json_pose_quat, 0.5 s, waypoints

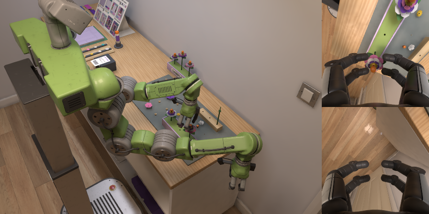R 444 -554 139, 0 0 -100, 72 70 0, 25, tips 19 -20 131, 18 20 130, -18 20 130, -18 -20 131. L 472 -206 163, 0 0 -100, 92 40 0, 27, tips 18 22 131, 18 -22 131, -18 -22 131, -18 22 131. Base. Camera -178 -898 1180, 42 59 -69, 82 -57 0
{"right": {"position": [0.444, -0.554, 0.139], "rotation": [0.001, -0.390, -0.921, -0.001], "gripper": 0.025, "thumb": [0.019, -0.020, 0.131], "index": [0.018, 0.020, 0.130], "middle": [-0.018, 0.020, 0.130], "ring": [-0.018, -0.020, 0.131]}, "left": {"position": [0.472, -0.206, 0.163], "rotation": [0.001, -0.546, -0.838, 0.000], "gripper": 0.027, "thumb": [0.018, 0.022, 0.131], "index": [0.018, -0.022, 0.131], "middle": [-0.018, -0.022, 0.131], "ring": [-0.018, 0.022, 0.131]}, "base": [0.000, 0.000, 0.000]}

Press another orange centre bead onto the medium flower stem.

{"right": {"thumb": [0.019, -0.021, 0.131], "index": [0.018, 0.021, 0.130], "ring": [-0.018, -0.020, 0.130]}, "left": {"position": [0.471, -0.205, 0.172], "gripper": 0.020, "thumb": [0.018, 0.019, 0.131], "index": [0.018, -0.018, 0.131], "middle": [-0.018, -0.018, 0.131], "ring": [-0.018, 0.018, 0.131]}}
